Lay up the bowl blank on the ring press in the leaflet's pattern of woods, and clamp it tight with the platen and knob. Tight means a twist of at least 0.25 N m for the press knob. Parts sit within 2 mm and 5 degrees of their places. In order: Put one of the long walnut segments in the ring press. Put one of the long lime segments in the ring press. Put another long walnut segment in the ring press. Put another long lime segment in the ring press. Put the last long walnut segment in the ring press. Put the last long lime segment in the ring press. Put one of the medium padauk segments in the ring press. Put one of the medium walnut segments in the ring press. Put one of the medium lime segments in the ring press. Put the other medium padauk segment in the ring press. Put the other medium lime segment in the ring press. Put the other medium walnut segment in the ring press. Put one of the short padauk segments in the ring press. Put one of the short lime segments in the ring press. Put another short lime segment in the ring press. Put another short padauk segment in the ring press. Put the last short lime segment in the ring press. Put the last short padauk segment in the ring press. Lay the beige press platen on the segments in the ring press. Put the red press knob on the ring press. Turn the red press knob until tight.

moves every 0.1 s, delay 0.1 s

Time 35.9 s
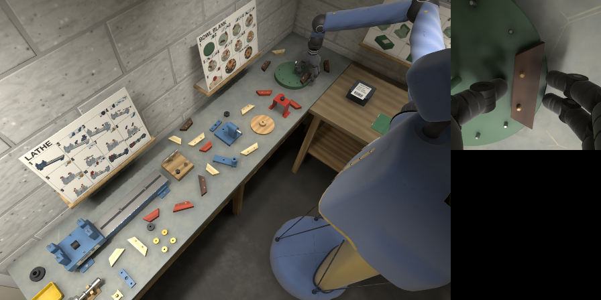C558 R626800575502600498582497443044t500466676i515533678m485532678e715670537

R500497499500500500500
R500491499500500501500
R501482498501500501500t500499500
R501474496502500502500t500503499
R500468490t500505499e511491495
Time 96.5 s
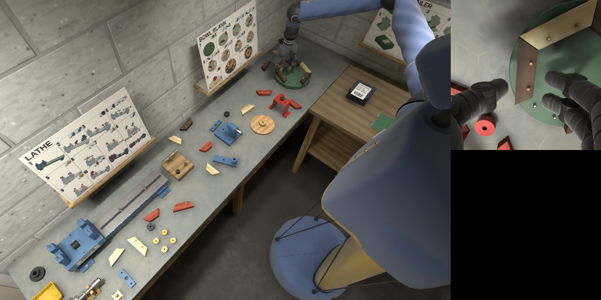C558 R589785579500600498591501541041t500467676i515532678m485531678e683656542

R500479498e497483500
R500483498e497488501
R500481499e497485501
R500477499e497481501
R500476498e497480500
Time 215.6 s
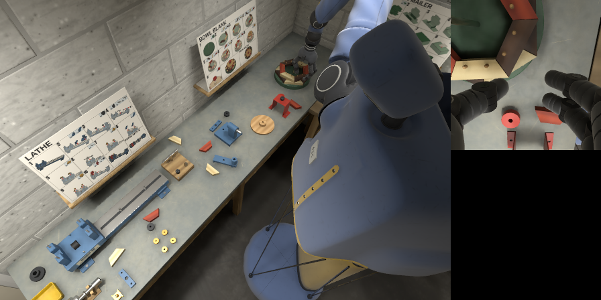C558 R613780558499600501578501437042t500468677i515532678m485532678e638593515

R500500483501482500500t500499500
R499500484501482501500
R499500483500481501500t500498500i500501500m500501500
R500500483501481500500t500499500
R498500482501482500500t500499500e496502503
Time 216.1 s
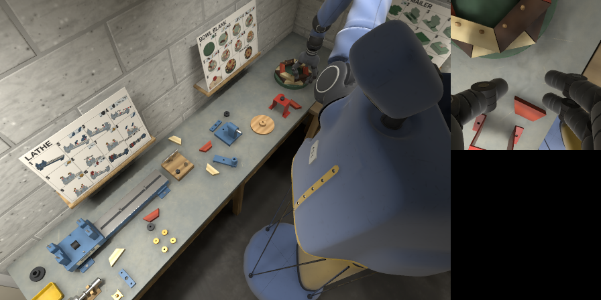C558 R613781550498600502593503464043t500467677i515532678m485532678e635590515

R499500483501482500500i500501500
R498501483501482500500t500499500i500501500m500501500
R498502483501482500500i500501500
R497501483501482500500t500499500i500501500
R497501483501482500500i500501500
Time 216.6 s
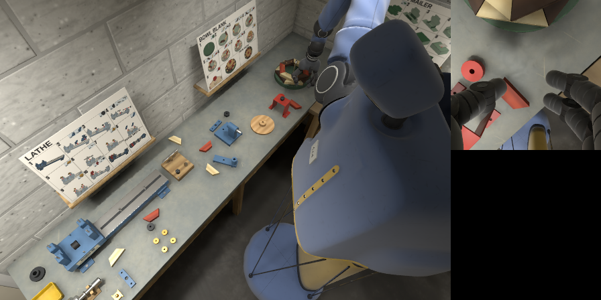C558 R612782540497600503600503503045t500465677i515533678m485533678e632588515

R496502483501482500500t500499500i500501500m500501500e496506504
R496504483501482500500
R496506483501482500500t500499500i500501500m500501500
R496508483502482500500
R495509483502482500500
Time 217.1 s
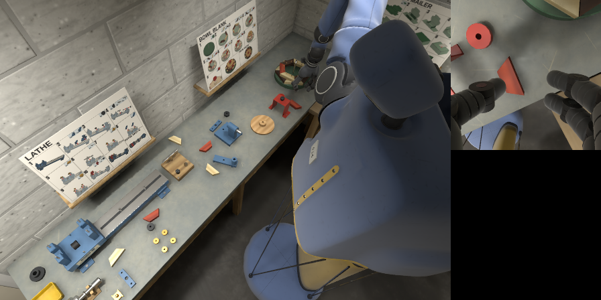C558 R610785532496600505593502537048t500464677i515534678m485534679e629590517

R495510483501483500500
R495510484501484500500t500499500i500501500m500501500
R496508486502487500500
R497506489501490500500e498512505
R498504492501493500500
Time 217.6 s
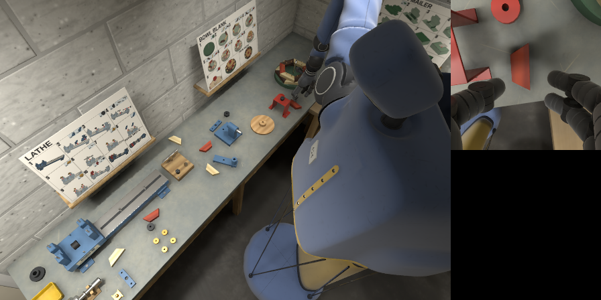C558 R608790524495600506578500562049t500463677i515535678m485535679e626595520

R498503495501495500500
hold
hold
hold
R500502499
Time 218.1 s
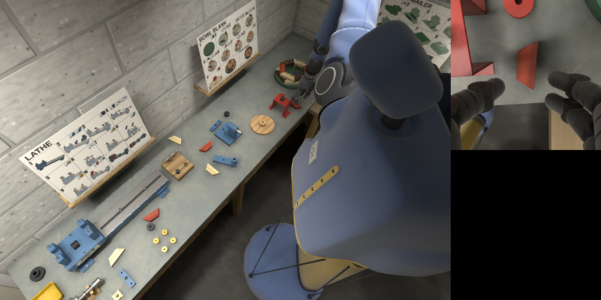C558 R607792522495600506574500567050t500463677i515535678m485535679e625596521

R500508499t500501500i500499500m500499500
R501514499500500501500
R501518499m500498500
R501519498t500501500m500499500
R500517499500500500500
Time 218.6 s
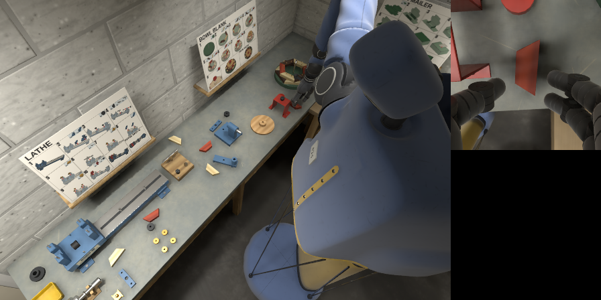C558 R607800522494600506574501567048t500464677i515535678m485534678e623604525

R500515499
R501513499i500499500
R501510499
R500507499
hold
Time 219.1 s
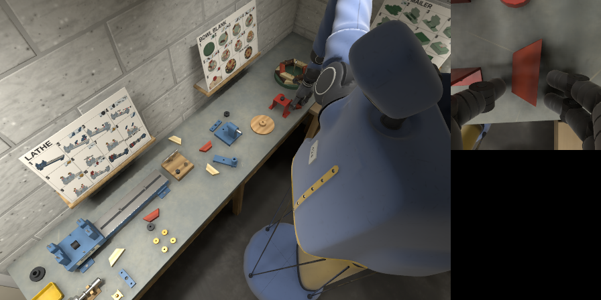C558 R607807522494600506574501567047t500464677i515534678m485534678e620611528

R500500498
Rt500509500i500491500m500491500
Rt500512500i500488500m500488500
Rt500504499i500497499m500496499
Rt500513496i500490497m500489497
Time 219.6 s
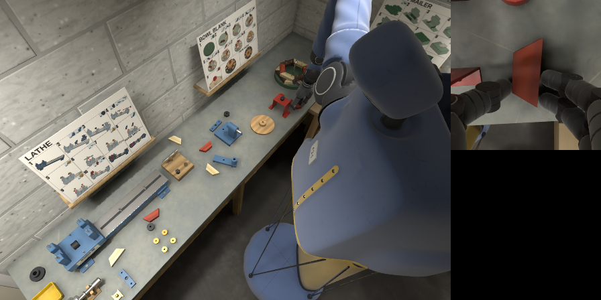C558 R608808522494600506574500567030t500473677i515526678m485526678e620612528

Rt500523491i500482494m500481494
Rt500530487i500476491m500476491
Rm500477492
Ri500477492m500477492
Rt500527488
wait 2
